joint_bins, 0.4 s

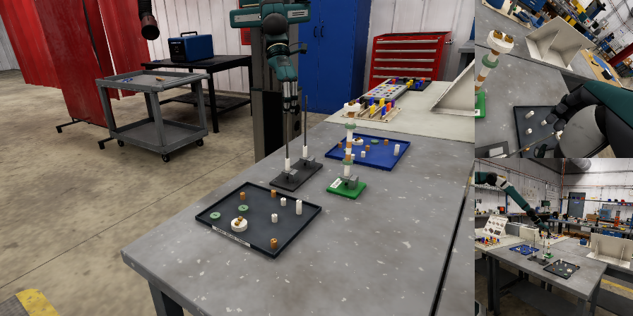R joints -40 77 57 7 -1, 618 492 241, 4 2 -100, 75 66 4, 31, tips 15 24 124, 21 70 125, 4 70 125. Torso joints 936. Base. Camera 1341 909 473, -69 -59 -42, -62 78 -8

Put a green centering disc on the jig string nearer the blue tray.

126 105 147 133 129 84 128 128 128 128 128 128 128 128 128 128 128 128 128
